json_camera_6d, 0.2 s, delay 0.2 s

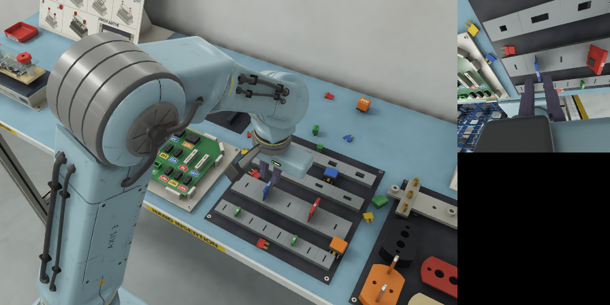R 74 39 799, -1 64 77, 84 42 -34, 15. Camera 703, -5 -67 -74
{"arm": {"position": [0.074, 0.039, 0.799], "rotation": [0.540, -0.644, 0.542, 0.842, 0.420, -0.340], "gripper": 0.015}}

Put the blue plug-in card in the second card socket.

{"arm": {"position": [0.075, 0.052, 0.815], "rotation": [0.540, -0.643, 0.542, 0.841, 0.420, -0.340], "gripper": 0.015}}
